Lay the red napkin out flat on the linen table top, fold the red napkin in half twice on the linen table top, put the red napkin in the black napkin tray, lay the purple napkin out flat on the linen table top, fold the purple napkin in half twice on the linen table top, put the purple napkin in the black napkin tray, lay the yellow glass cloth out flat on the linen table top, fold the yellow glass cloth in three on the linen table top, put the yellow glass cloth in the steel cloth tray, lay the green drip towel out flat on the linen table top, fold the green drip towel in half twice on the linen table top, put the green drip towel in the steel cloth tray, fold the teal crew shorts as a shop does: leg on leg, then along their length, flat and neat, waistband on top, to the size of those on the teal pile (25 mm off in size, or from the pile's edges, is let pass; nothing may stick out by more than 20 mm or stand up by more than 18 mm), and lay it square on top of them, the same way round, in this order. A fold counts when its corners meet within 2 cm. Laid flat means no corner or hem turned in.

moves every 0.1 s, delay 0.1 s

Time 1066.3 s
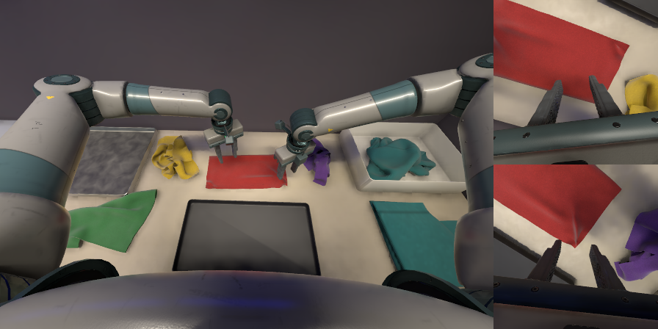C556 R538652344501600503590498544055e613549329 L481651363500600502410501456051e399564338

R500500496498517501500 L558500521499518500500
R500501498499514500500 L561502518500515500500
R500502498500513500500e499502501 L562503516500513500500
R500503499500512500500 L563504514500511499500
R500504499500511500500 L564505514501511499500
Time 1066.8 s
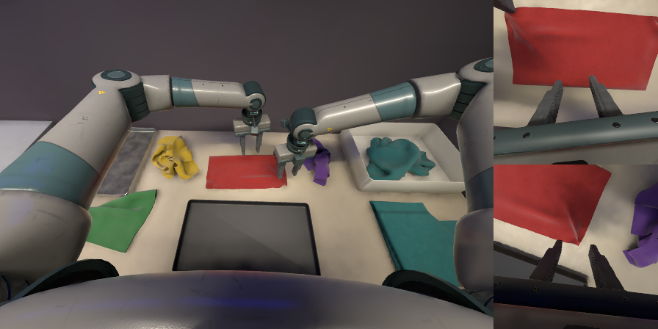C556 R538653343500600500598500522052e614551328 L505652372499600499402499479051e424565344

R500506499500511500500 L564507512501511499500e569508499
R500508499500512500500 L563510510501512499500
R501512499500512500500 L558515507501511499500
R501516499500511500500 L550520504501510499500
R501518500 L534521501502507500500
